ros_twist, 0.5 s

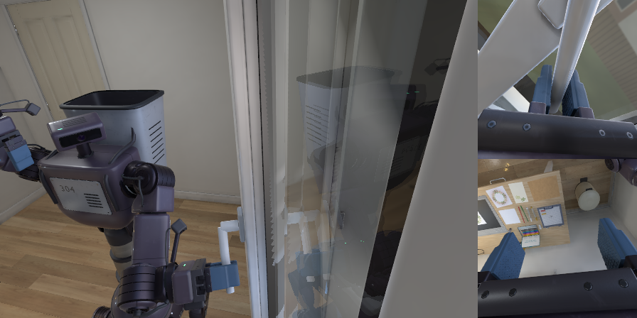R 313 49 1517, 0 0 -100, 0 100 0, 94. L 381 599 1348, -36 93 1, 75 29 60, 17. Camera 710 730 1781, -84 -25 -47, -25 97 -7

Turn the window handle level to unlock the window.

right_twist: {linear: {x: 0.000, y: 0.000, z: 0.000}, angular: {x: 0.00, y: 0.00, z: 0.00}}
right_gripper: {position: 0.094}
left_twist: {linear: {x: 0.045, y: 0.019, z: 0.088}, angular: {x: 0.39, y: -1.09, z: 0.00}}
left_gripper: {position: 0.000}
